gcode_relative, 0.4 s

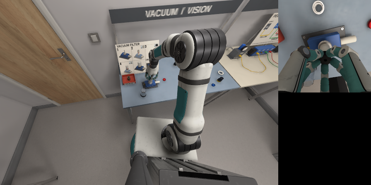R 558 126 109, 0 0 -100, -79 -62 0, 21, tips 0 -18 146, 18 -6 146, 12 16 146, -11 15 146, -16 -5 146. Camera 9 193 785, 50 4 -87, 8 -100 0

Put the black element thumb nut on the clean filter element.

G91 G1 X0.5 Y0.6 Z0.0 A0.0 B0.0 C-7.0 S6.5
M100 (thumb) 0.5 -3.3 1.8
M100 (index) 4.0 -1.8 1.8
M100 (middle) 2.2 3.7 2.5
M100 (ring) -3.3 3.1 2.9
M100 (little) -3.8 -2.1 2.6
